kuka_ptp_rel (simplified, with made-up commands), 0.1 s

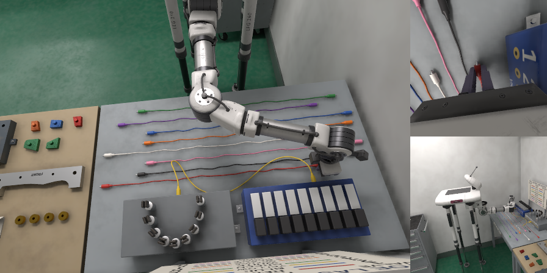R joints 0 84 -87 80 86 -84 -19, 687 418 22, -2 14 -99, 99 17 0, 13. Torso joints 592. Base. Camera 945 106 824, -38 -10 -92, -10 99 -6

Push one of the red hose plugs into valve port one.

PTP_REL {A1 0.18, A2 0.43, A3 -0.11, A4 0.78, A5 -0.32, A6 0.18, A7 5.95}
GRIP(0.0)
SET_torso({t1 2.8})
